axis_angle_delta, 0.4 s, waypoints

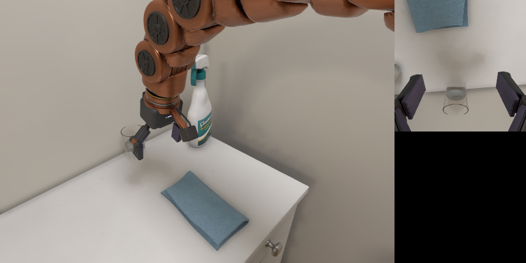R 521 476 983, 19 17 -97, -65 76 0, 90. Camera 42 389 1326, 84 0 -54, -1 -100 -1

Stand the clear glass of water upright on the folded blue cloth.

position: 11.6 7.7 -1.3; rotation: 0.64 -0.76 0.01 11.6; gripper: 9.6
